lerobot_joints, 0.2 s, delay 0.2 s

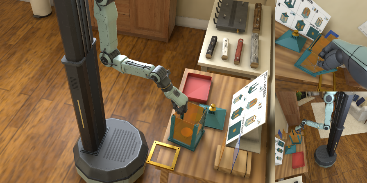R joints 22 -7 112 5 -68 -8, 504 -135 194, 0 0 -100, 97 -25 0, 0, tips 19 48 148, 30 65 150, 8 65 150, -13 49 72. Torso joints 809. Base. Camera 619 -1318 1517, -20 68 -71, 96 27 -1
{"j1.pos": 22.3, "j2.pos": -7.4, "j3.pos": 112.0, "j4.pos": 5.0, "j5.pos": -68.0, "j6.pos": -8.1, "grip.pos": 0, "thumb_x.pos": 19.5, "thumb_y.pos": 47.9, "thumb_z.pos": 148.3, "index_x.pos": 30.5, "index_y.pos": 65.1, "index_z.pos": 150.1, "middle_x.pos": 7.7, "middle_y.pos": 65.2, "middle_z.pos": 149.6, "ring_x.pos": -13.4, "ring_y.pos": 48.9, "ring_z.pos": 72.1, "t1.pos": 809.0, "forward.pos": 0.0, "left.pos": 0.0, "turn_left.pos": 0.0}

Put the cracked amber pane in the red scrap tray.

{"j1.pos": 22.3, "j2.pos": -5.6, "j3.pos": 119.9, "j4.pos": 4.8, "j5.pos": -77.7, "j6.pos": -7.2, "grip.pos": 0, "thumb_x.pos": 20.7, "thumb_y.pos": 62.3, "thumb_z.pos": 143.4, "index_x.pos": 29.0, "index_y.pos": 58.1, "index_z.pos": 147.6, "middle_x.pos": 7.2, "middle_y.pos": 58.4, "middle_z.pos": 146.5, "ring_x.pos": -13.4, "ring_y.pos": 50.4, "ring_z.pos": 68.1, "t1.pos": 809.1, "forward.pos": 0.1, "left.pos": 0.0, "turn_left.pos": 0.0}
